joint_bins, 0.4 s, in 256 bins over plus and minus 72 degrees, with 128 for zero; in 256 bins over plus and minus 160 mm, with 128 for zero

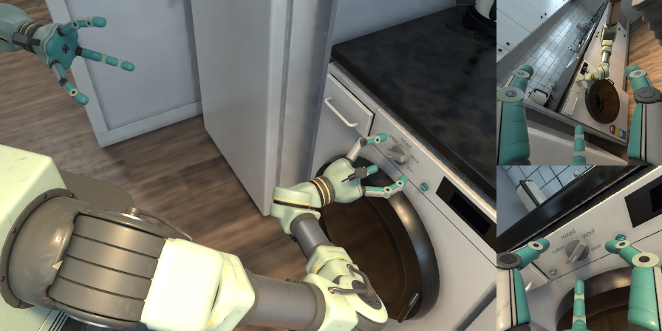R joints 25 48 -51 93 -12 -96 -78, 572 -502 795, 71 -71 0, -35 -35 -87, 93, tips 0 -58 147, 45 26 147, -45 26 147. L joints 76 51 -83 100 -28 57 143, 466 61 1010, -13 -99 -7, -92 15 -37, 142, tips 0 82 147, 71 -41 147, -71 -41 147. Torso joints 280. Camera -124 -415 1505, 63 20 -75, 30 -95 -1

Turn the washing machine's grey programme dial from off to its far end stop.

131 128 127 123 127 132 128 111 128 136 128 118 122 128 138 122 128 128 128 128 128 128 128 128 255 128 128 128 128 128 128 128 128 128 128
